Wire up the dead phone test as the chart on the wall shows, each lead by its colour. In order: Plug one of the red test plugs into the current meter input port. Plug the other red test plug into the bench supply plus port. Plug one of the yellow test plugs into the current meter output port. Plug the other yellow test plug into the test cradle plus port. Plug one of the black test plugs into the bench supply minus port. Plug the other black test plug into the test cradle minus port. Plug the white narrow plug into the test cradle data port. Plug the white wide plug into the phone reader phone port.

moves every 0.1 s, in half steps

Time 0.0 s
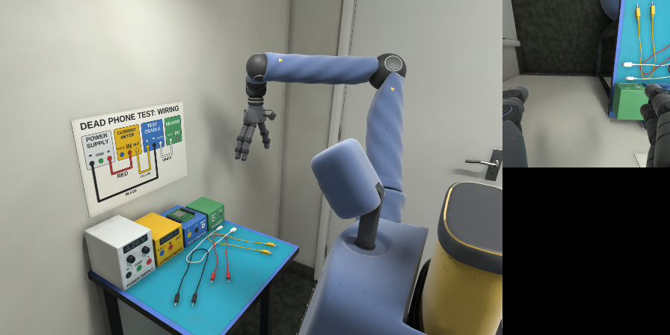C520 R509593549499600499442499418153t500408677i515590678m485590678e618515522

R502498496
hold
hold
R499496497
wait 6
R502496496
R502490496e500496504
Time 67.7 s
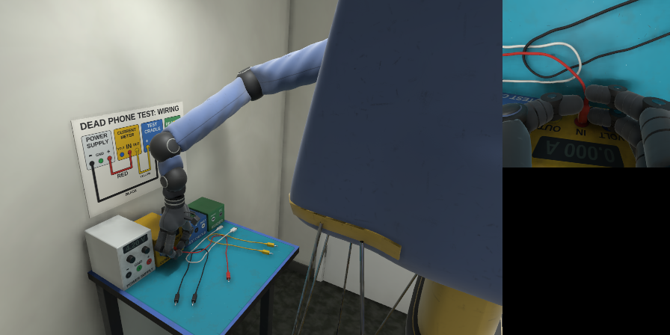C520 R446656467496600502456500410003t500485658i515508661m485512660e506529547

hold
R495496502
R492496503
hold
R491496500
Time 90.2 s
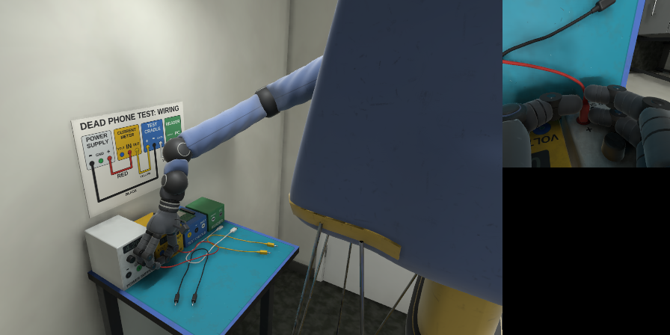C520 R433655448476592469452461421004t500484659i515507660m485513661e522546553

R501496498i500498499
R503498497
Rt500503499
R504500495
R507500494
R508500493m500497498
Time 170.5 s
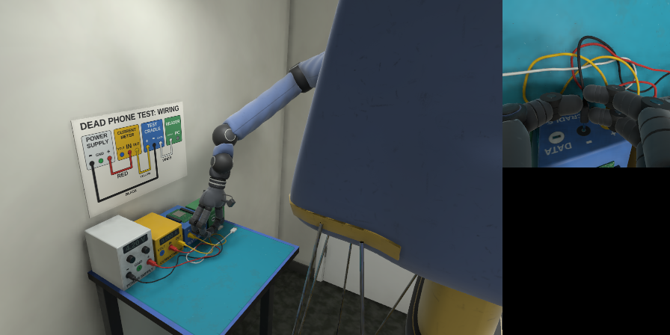C520 R466655491478594473446465423003t500484659i515505660m485514661e557525578

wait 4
R498498499
hold
R498498499
R497498501
R497498501
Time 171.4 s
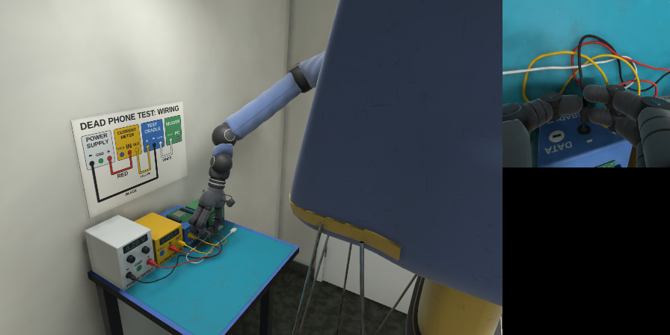C520 R465655491478594473446465423003t500484659i515505660m485514661e557525578

R497496501
R496498500
R493498501
R493498501
R493498501
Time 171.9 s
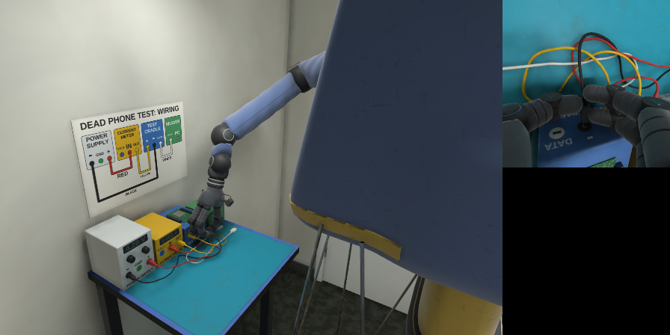C520 R464655492478594473446465423003t500484659i515505660m485514661e557525578

hold
hold
hold
R496496500t500506497i500496498m500494497
R493496501502500501500t500507497m500493497
R493496501
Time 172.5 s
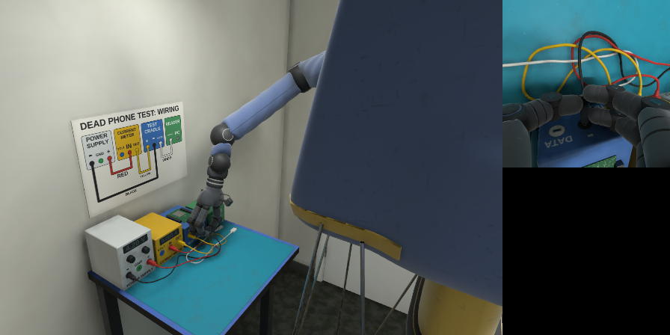C520 R463655492478594473446465423003t500484659i515505660m485514661e556525578

R490498502501500503500
R489498504
R489496504501500503500
R487496505
R489498504
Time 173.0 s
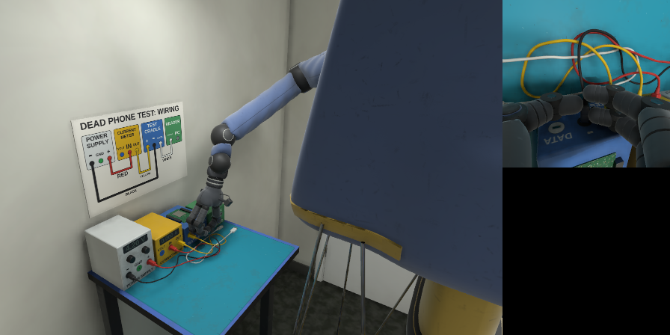C520 R462655493476594474447465423003t500484659i515505660m485514661e557525578

hold
hold
R495496502t500505497m500494497
R496496500t500504498i500497499m500495498
R498498499i500498499
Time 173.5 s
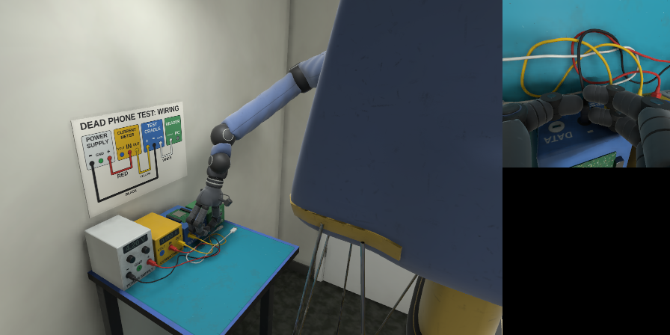C520 R462655493476594474447465423003t500484659i515505660m485514661e557525578

R499498497t500503499m500496498
R502498496
R503498493i500498499
R505498494
R506498492t500503499e502496501
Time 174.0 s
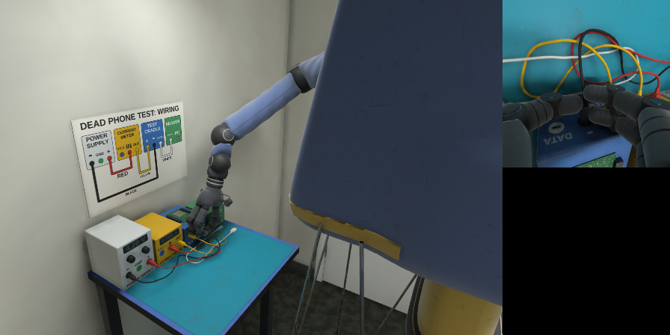C520 R463655493476594474447465423003t500484659i515506660m485514661e557525578

Ri500499499
R505498494502500501500m500497498
hold
Rt500502499
hold
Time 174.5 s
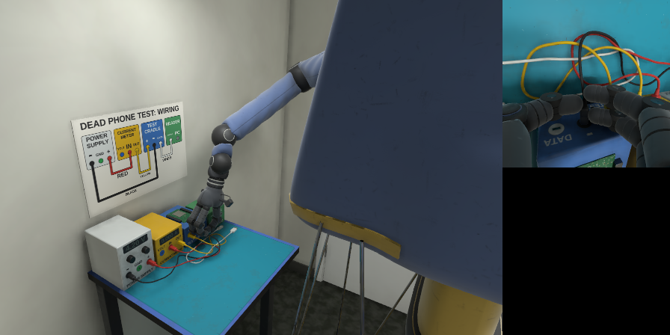C520 R463655493476594475447465423003t500484659i515506660m485513661e557524578

Rt500501499i500501500m500498499
Rt500499499i500507500m500502499
Rt500497499i500511500m500504499
Rt500496499i500511500m500505499
Rt500497500
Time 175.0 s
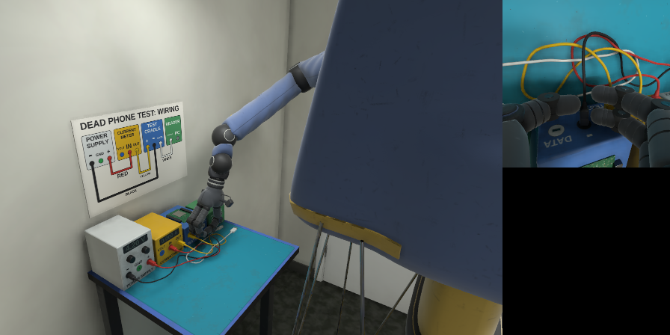C520 R463655492476594475447465423014t500481658i515517660m485517660e557524578

Rm500502500
hold
hold
R501492498
R505486498t500498500i500502500m500502500
R510482498
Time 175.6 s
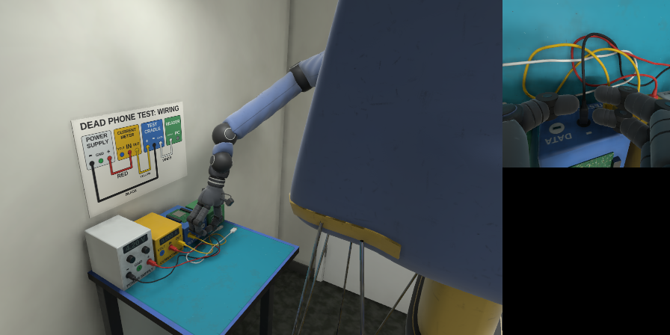C520 R464654492476594475447465423018t500479658i515519660m485519660e557524578

R512482497
R515478496
R517474497
R512480499
hold
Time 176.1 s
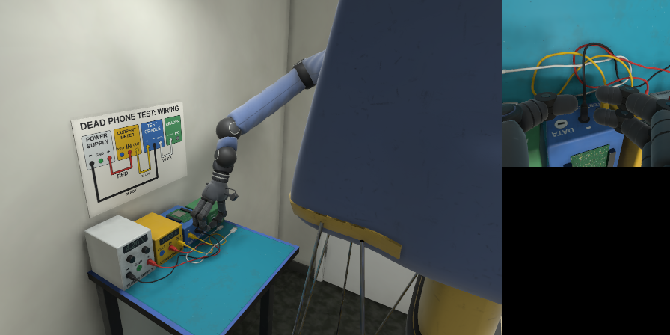C520 R468649492476594475447465423020t500478658i515520660m485520660e561521580

R502498496
hold
hold
R503496499501506498500
R505492498502514496500
R508490497503518497500
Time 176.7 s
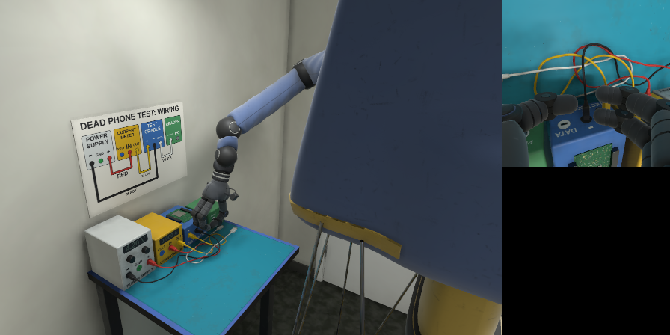C520 R468648492476594477442467426020t500478658i515520660m485520660e561521580

R511488494503520497500t500498500i500502500m500502500e496494500
R513488495504522495500
R515486496505524494500t500498500i500502500m500502500
R517484497505524494500t500493500i500507500m500507500
R518484495505524494500t500498500i500502500m500502500
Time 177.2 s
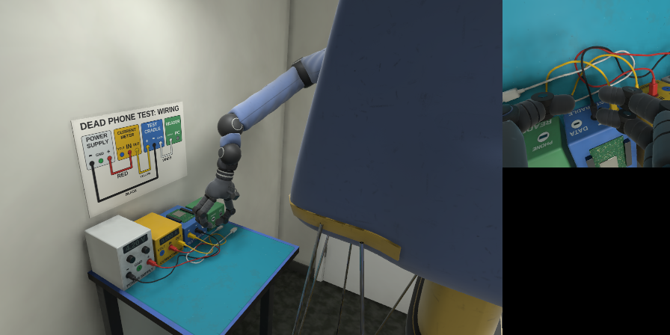C520 R472646492476596485427471438027t500475658i515524660m485524660e559520580

R520484494505526494500t500491500i500509500m500509500
R524484495505528494500t500499500i500502500m500502500
R527486499503530493500t500492502i500509502m500509502
R530486501504530491500t500496503i500503503m500503503
R531490503504530491500t500493503i500508505m500508505e489488500
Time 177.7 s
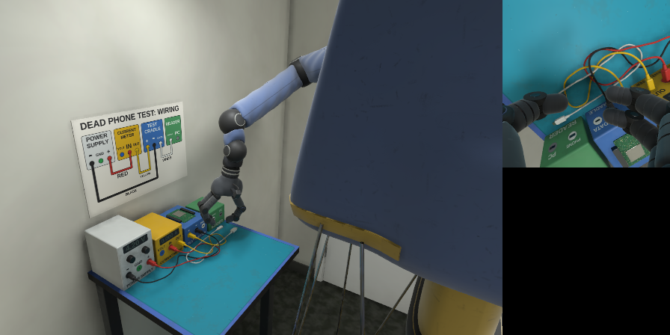C520 R479642493479598495411479461045t500465661i515533662m485533662e557519579

R532492501502530490500t500495505i500507507m500507507
R534494502502530490500t500492509i500511513m500511513
R533494504502530490500t500488512i500504505m500504505
R532494506501530492500t500491511i500505507m500504507
R534496507501530492500t500497503i500501500m500501500
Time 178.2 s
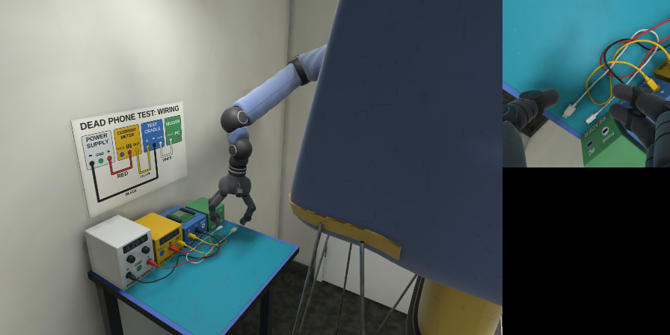C520 R488641495486599500402486487071t500451675i515545675m485544675e555518579

R536498507500530489500t500497502i500507505m500508505
R534500507500530489500t500489501i500516503m500517503e504494502
R532500508500530491500t500478502i500523503m500522503
R533502510500530491500t500487501i500505501m500505501
R534504513498528490500t500493500i500506500m500506500
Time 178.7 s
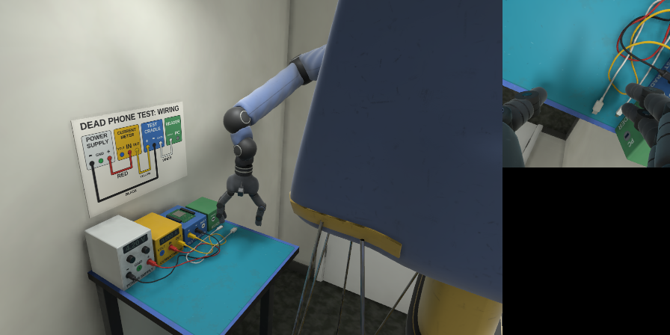C520 R498642498495600502401494515105t500434677i515561679m485561678e557517579

R533504515497526492500i500502500m500502500
R529508513499526493500t500491500i500512500m500512500
R528512510499526493500i500502499m500502499
R522514510498524495500i500507499m500507499e524504506
R518516508496522494500t500489500i500513500m500513500
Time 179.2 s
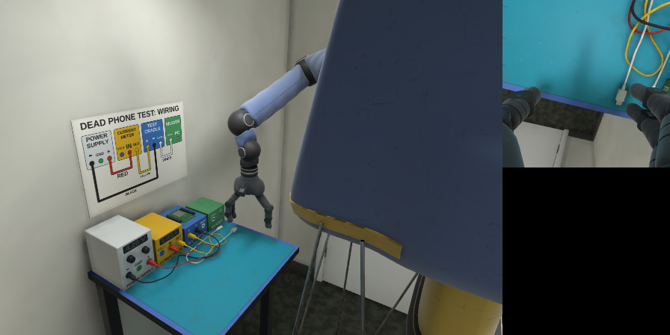C520 R505645502501600500408501538123t500425677i515570678m485570678e563518581

R515518505496520494500t500482500i500519501m500519501
R511518505497518497500i500513501m500513501
R507520503499514497500t500492499i500509499m500509499
R504518502499508497500m500504499
R501516498
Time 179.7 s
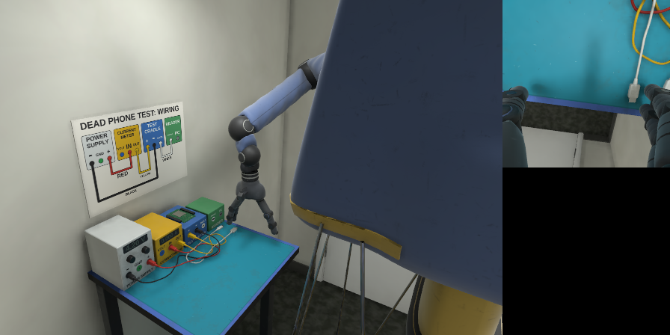C520 R507651504504600498413505550153t500408677i515590678m485589678e566522581

R499512497500502500500i500501500
R500510496m500501500
R500508496
hold
hold
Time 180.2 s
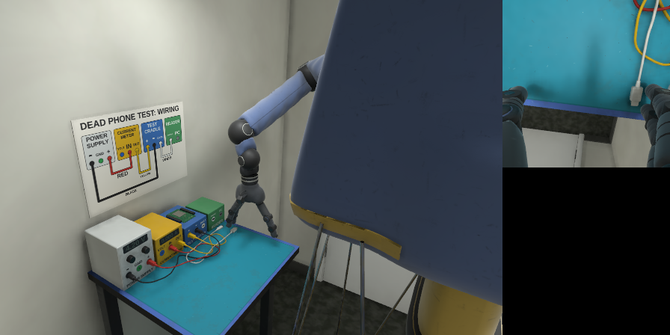C520 R507654503504600498414505550153t500408677i515591678m485591678e566524581

hold
R503504499
R502512501
R503514499
R503512499
R501510498
